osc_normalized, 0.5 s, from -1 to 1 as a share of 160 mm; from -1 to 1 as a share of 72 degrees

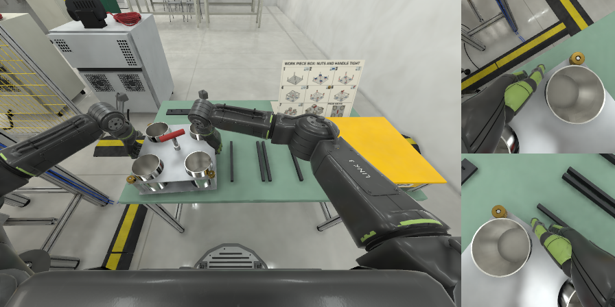R 536 123 101, 18 61 -77, 22 -79 -57, 0, tips 64 96 80, 23 84 106, 4 84 111, -13 79 106, -32 72 93. L 522 318 102, 26 -58 -77, -10 -81 57, 0, tips 64 -96 80, 23 -84 107, 5 -84 111, -13 -79 106, -32 -73 93. Base. Head 0 52. Camera 106 6 585, 61 0 -79, 0 -100 0

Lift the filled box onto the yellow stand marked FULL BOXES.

[0.012, -0.058, 0.236, 0.000, 0.000, 0.000, 1.00, 0.000, 0.000, 0.000, -0.001, -0.009, -0.006, 0.000, 0.000, 0.000, 0.000, 0.000, 0.000, -0.003, -0.017, -0.013, 0.010, -0.055, 0.241, 0.000, 0.000, 0.000, 1.00, 0.000, 0.000, 0.000, 0.000, 0.021, -0.020, 0.000, 0.000, 0.000, 0.000, 0.000, 0.000, 0.003, 0.026, -0.026, 0.000, 0.000, 0.000, 0.000, 0.000]
